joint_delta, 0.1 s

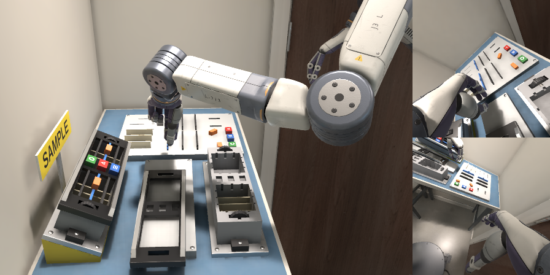R joints 15 12 -49 126 22 -94 21, 332 44 138, -20 2 -98, 71 69 -13, 96, tips 15 -12 123, 21 106 124, 4 106 125, -13 107 122, -28 104 102. L joints -18 39 34 92 72 -71 -60, 384 540 66, 6 6 -100, -86 50 -2, 11, tips 14 -34 125, 23 -60 126, 6 -59 125, -10 -40 66, -21 -40 59. Torso joints 830. Base. Camera -352 943 470, 74 -51 -44, -56 -83 1

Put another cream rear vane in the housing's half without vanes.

R500500501500501501500500 L610526410422474517514501t500500500i500500500m500500500r500500500l500500500 B500500500
